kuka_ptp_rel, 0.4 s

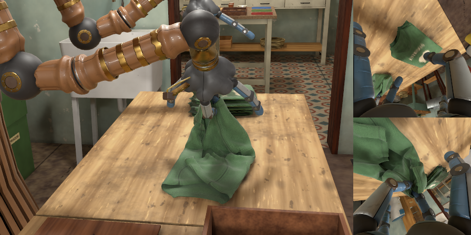R joints 1 12 4 98 37 -101 -70, 653 -111 136, 12 60 -79, 20 77 61, 0, tips 0 -12 177, 115 0 177, 0 8 174, -116 0 177. L joints 18 16 -8 109 16 -114 -103, 656 288 202, 21 -18 -96, 20 97 -14, 89, tips 0 54 179, 144 0 159, 0 -54 179, -146 0 158. Torso joints 514. Camera 611 -1205 500, -5 94 -34, 100 4 -3

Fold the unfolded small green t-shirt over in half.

R: PTP_REL {A1 1.68, A2 -0.84, A3 1.55, A4 -0.13, A5 3.20, A6 -0.33, A7 -2.60}
L: GRIP(89.3)
